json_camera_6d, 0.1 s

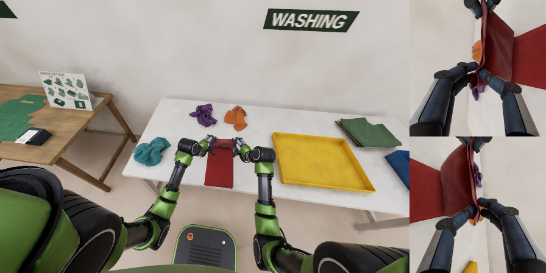R 174 32 829, -35 -49 80, 5 -86 -51, 0, tips 0 -8 146, 12 8 148, -12 11 147. L 51 20 838, 58 -39 71, -5 86 51, 0, tips 0 6 143, 12 -7 145, -12 -7 147. Base. Head 8 52. Camera 861, 0 -61 -79
{"right": {"position": [0.174, 0.032, 0.829], "rotation": [-0.935, 0.140, -0.326, 0.049, -0.859, -0.510], "gripper": 0.000, "thumb": [0.000, -0.008, 0.146], "index": [0.012, 0.008, 0.148], "middle": [-0.012, 0.011, 0.147]}, "left": {"position": [0.051, 0.020, 0.838], "rotation": [0.813, 0.329, -0.479, -0.047, 0.859, 0.511], "gripper": 0.000, "thumb": [0.000, 0.006, 0.143], "index": [0.012, -0.007, 0.145], "middle": [-0.012, -0.007, 0.147]}, "base": [0.000, 0.000, 0.000], "head": [0.140, 0.907]}

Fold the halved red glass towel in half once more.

{"right": {"position": [0.171, 0.062, 0.830], "rotation": [-0.934, 0.129, -0.333, 0.054, -0.872, -0.487], "gripper": 0.000, "thumb": [0.000, 0.001, 0.143], "index": [0.012, -0.001, 0.145], "middle": [-0.012, 0.004, 0.145]}, "left": {"position": [0.049, 0.050, 0.839], "rotation": [0.814, 0.316, -0.487, -0.051, 0.875, 0.482], "gripper": 0.000, "thumb": [0.000, -0.002, 0.140], "index": [0.012, -0.002, 0.143], "middle": [-0.012, 0.003, 0.142]}, "base": [0.000, 0.000, 0.000], "head": [0.140, 0.907]}
